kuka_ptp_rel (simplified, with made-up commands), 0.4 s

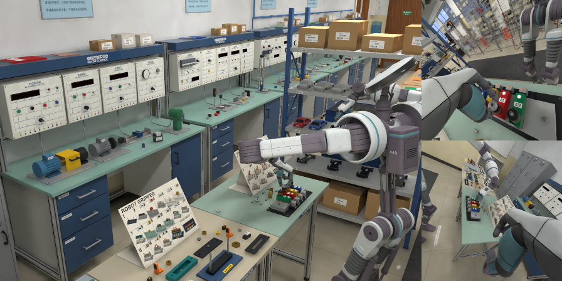R joints 108 74 -96 97 125 -72 -62, 597 -401 384, 0 0 -100, 17 99 0, 22, tips 24 29 133, 25 88 135, 9 54 92. L joints 84 55 -99 106 112 -56 -73, 512 162 114, -1 0 -100, 35 94 0, 0, tips 8 -43 153, 37 -71 155, 9 -55 87. Torso joints 558. Base. Camera -1104 1653 1169, 81 -49 -34, -52 -86 0

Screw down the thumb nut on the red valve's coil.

R: PTP_REL {A1 0.04, A2 0.07, A3 0.01, A4 0.13, A5 -0.03, A6 0.01, A7 0.07}
R: GRIP(21.9)
L: PTP_REL {A1 0.01, A2 0.07, A3 0.00, A4 0.10, A5 -0.03, A6 0.03, A7 0.02}
L: GRIP(3.6)
L: SET_thumb({thumb_x -9.7, thumb_y 19.7, thumb_z 3.1})
L: SET_index({index_x 8.0, index_y -18.7, index_z 4.4})
